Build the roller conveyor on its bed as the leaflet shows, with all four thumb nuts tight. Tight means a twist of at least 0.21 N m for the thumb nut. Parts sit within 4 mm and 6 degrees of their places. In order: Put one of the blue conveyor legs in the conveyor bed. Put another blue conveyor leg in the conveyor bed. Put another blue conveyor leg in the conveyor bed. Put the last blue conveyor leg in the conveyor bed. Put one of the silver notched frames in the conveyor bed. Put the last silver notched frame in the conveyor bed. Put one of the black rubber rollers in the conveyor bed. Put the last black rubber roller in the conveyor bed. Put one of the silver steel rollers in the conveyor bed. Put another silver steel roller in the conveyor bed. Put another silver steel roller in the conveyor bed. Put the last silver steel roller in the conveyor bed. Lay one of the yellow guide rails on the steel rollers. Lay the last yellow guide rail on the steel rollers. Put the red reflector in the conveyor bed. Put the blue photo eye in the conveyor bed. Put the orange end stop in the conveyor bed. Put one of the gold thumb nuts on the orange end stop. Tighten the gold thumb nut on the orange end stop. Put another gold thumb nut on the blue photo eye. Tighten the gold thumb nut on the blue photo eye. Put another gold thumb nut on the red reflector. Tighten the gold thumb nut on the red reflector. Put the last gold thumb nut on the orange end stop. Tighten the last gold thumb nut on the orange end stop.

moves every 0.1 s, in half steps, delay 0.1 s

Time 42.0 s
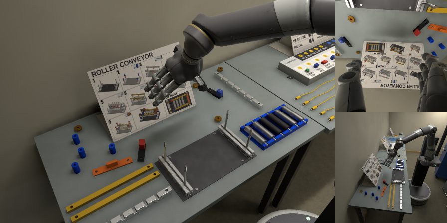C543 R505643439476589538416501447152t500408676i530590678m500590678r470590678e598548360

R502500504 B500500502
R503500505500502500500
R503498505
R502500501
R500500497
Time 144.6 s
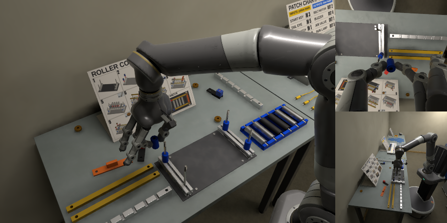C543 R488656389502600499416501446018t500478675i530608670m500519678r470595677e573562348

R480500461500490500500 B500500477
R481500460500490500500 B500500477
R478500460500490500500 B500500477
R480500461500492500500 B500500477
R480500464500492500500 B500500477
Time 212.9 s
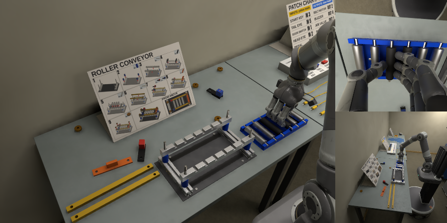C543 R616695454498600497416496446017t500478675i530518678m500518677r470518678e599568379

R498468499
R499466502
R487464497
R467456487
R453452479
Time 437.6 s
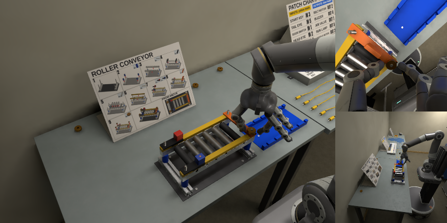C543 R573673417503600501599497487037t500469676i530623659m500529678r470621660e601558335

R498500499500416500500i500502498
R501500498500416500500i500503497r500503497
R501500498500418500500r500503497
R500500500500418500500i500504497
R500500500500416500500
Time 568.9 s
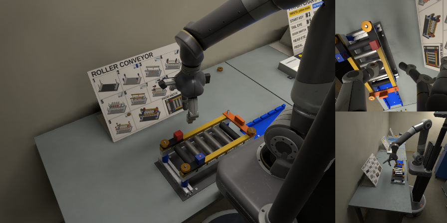C543 R519660431497600501470498595042t500466676i530624657m500531678r470624657e578533373

R575498586501448498500
R576498585501448498500
R577498583501446498500
R577500583504446498500
R573504585504448498500
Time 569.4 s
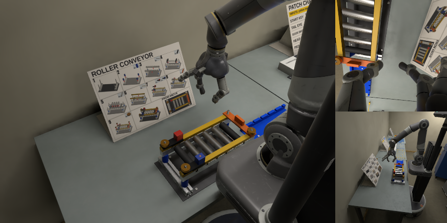C543 R541660454496600500427498568042t500466676i530624657m500531678r470624657e575534381

R560516595503452500500
R548526604503454500500
R544528606504456498500
R544526606504456498500
R544526606506454499500
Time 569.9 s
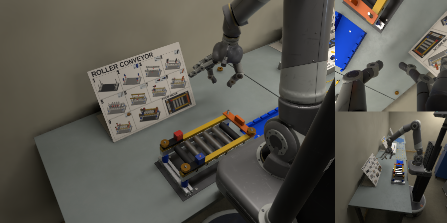C543 R556665481497600500404497529042t500466676i530624657m500531678r470624657e568540404

R543528607504454501500
R544528609504456501500
R543528610506456499500
R543526610506456499500
R542526609504456501500
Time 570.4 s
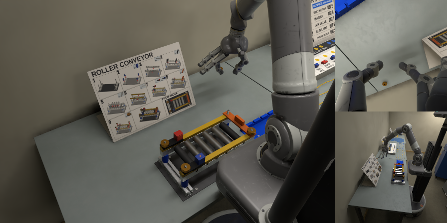C543 R569673512497600500401497485042t500466676i530624657m500531678r470624657e572554429

R539528609504454501500
R530530605506458502500
R509532586504474501500
R489532565506488499500
R480528558506494499500
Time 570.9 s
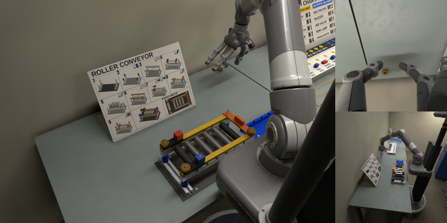C543 R577681538495600500412496453042t500466676i530624657m500531678r470624657e577574449

R483526558503496500500
R486528557503496500500
R483530558503494500500
R481530556503494500500
R485528552502496501500
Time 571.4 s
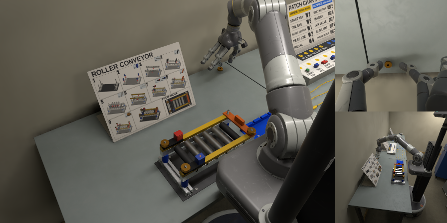C543 R572689554496600502414497448042t500466676i530624657m500531678r470624657e576594460

R492518529502498501500
hold
hold
R500498500
hold
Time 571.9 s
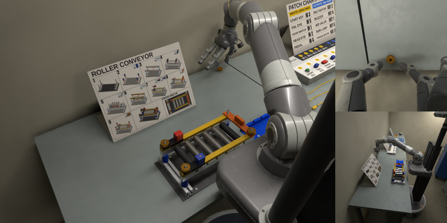C543 R570692559495600502415497447042t500466676i530624657m500531678r470624657e576601462

R500502500
R499510502
R498518503
R498524503
R496524502503500500500
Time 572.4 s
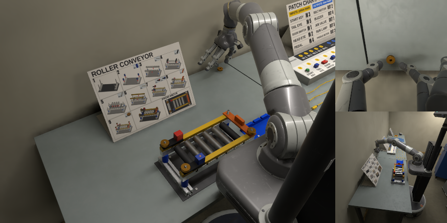C543 R570695560495600502415497447042t500466676i530624657m500531678r470624657e576604463

R498524503
R499522502
R500524500
R501522498
hold
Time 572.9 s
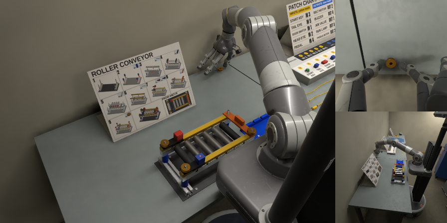C543 R570702560495600503415498447042t500466676i530624657m500531678r470624657e576606463

R500502500
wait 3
Rt500504500m500496500
Rt500505500m500495500
Rm500495500
Rt500505500m500495500
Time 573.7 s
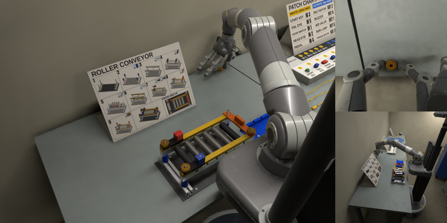C543 R570703560495600503415498447034t500470676i530624657m500527678r470624657e576606463

Rt500505500m500495500
Rt500505500m500495500
Rt500505500m500495500
Rt500502499i500499501m500496498r500499501
Rt500505498i500495505m500490496r500495505
Rt500508497i500493506m500485494r500493506
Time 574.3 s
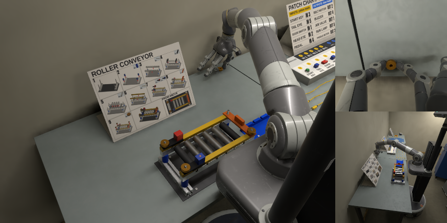C543 R570702560495600503415498447026t500474676i530624657m500523678r470624657e576606463

Rt500509497i500493506r500493506
Rt500510497i500492506r500492506
Ri500492506r500492506
Ri500492506r500492506
Rt500509497i500492505r500492505
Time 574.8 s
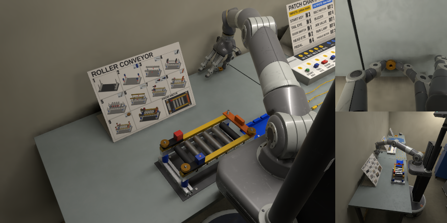C543 R570703560495600503415498447024t500474676i530613667m500522677r470612667e576606463

Ri500493505r500493504
R500494500
R500490500i500496502r500494503
R500486500i500502499r500494503
R501484498i500502498r500494503
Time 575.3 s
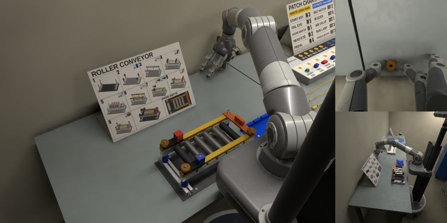C543 R570701560495600503415498447024t500475675i530603673m500522677r470602673e576605463

R502478494i500499500r500495502
R506470489
R508466486i500495502r500497501
R511468483i500495503r500498501
R510468462i500495503
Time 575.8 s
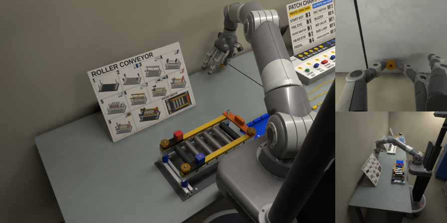C543 R571694558495600504415498447024t500475675i530601673m500522677r470595676e577596460

R508466438i500495502
R507462427i500498500e496408453
R504460427
R503462428i500498500
R507460427
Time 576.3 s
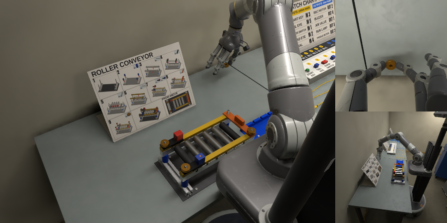C543 R573685541495600504415498447024t500475675i530597675m500522677r470595676e577572447

R507458427
R503460428
R495466425
R488468422
R483470418
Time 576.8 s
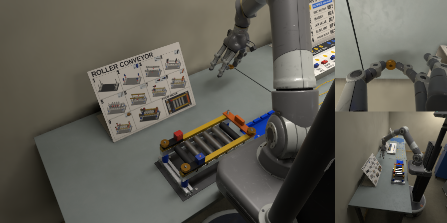C543 R574674520495600504415498447024t500475675i530594676m500522677r470594676e577554430

R480470416
R481468417
R481468417
R483466415
R484466416
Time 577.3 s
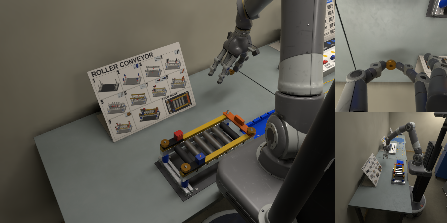C543 R569666497495600505415498447024t500475675i530594676m500522677r470594676e577541409

R484468416
R484474416
R479486417
R474494416
R473496418
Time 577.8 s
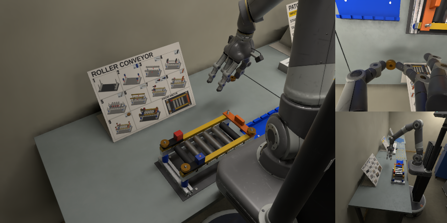C543 R564660473495600504415498447024t500475675i530594676m500522677r470594676e578535387

R474494416
R475492415
R476496417
R482504442
R492512468
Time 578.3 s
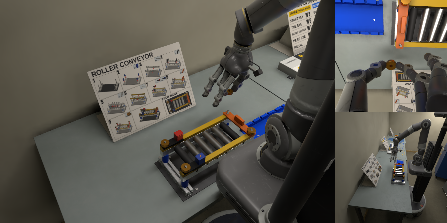C543 R557659450495600504415498447024t500475675i530594676m500522677r470594676e580533368

R498516480
R496516479497498500500
R494514478
R496512482
R499508489
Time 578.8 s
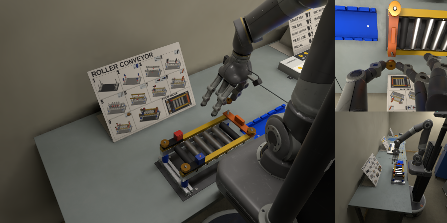C543 R556663444496600503416498447024t500475675i530594676m500522677r470594676e581533367

hold
hold
hold
R504502495
R506508492
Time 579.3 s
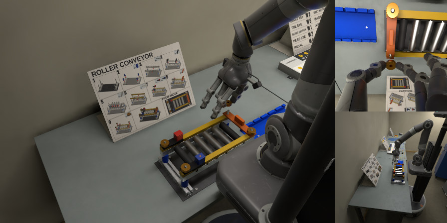C543 R556664442495600503416498447024t500475675i530594676m500522677r470594676e581533367

R506510492
R505510491
R502510494
R501508498
R502508501
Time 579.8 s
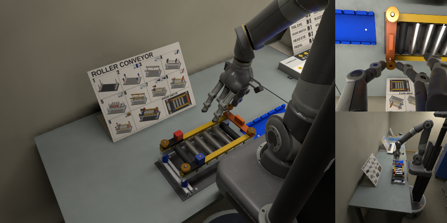C543 R557667441495600503416498447024t500475675i530594676m500522677r470594676e581533367

R502508501
Rt500510497m500487497
hold
hold
hold
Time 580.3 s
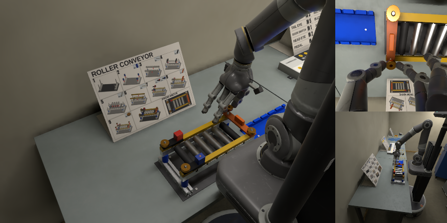C543 R557668441495600503416498447024t500475675i530594676m500523679r470594676e580533368

R500500497
R501500496t500508497m500485495
R501502498
R501504498
R500506500
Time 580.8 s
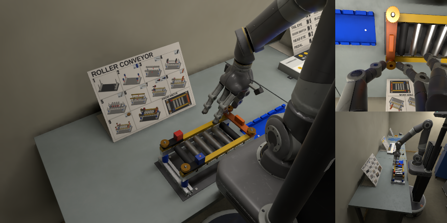C543 R557668440495600503416498447024t500475675i530594676m500523679r470594676e580533368

R502506501
R502508501
R502510501
R499512502
R500510500
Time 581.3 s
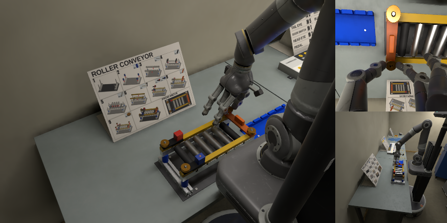C543 R557670441495600503415498447024t500475675i530594676m500522679r470594676e580533370

R501508498
R501506498
R501506498
hold
R501502498
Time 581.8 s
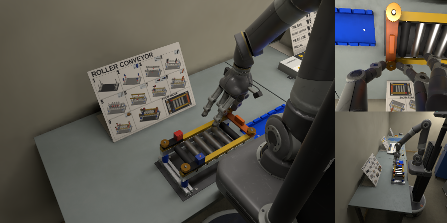C543 R557671441495600503416498446024t500475675i530594676m500522678r470594676e580533371

hold
R501502498500506500500t500510497i500501500m500483494
R501502498500526500500t500512496m500480492
R500502497500546500500
R500500497500554500500
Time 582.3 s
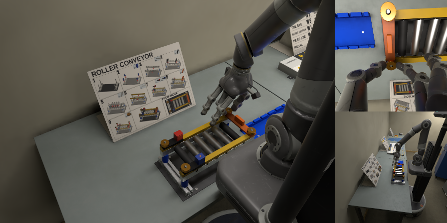C543 R557672441496600504407498463024t500475675i530595676m500522678r470594676e580533371

R501500498498556499500
R501500498498558499500
R500500497500558500500
R500500497500558500500
R501500498500554500500
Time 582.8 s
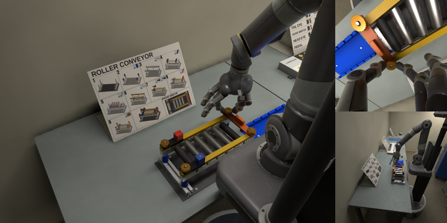C543 R556672441498600505401498517024t500476675i530595676m500522678r470594676e579533370

R501500498500532500500
hold
R501500498500502500500
hold
hold
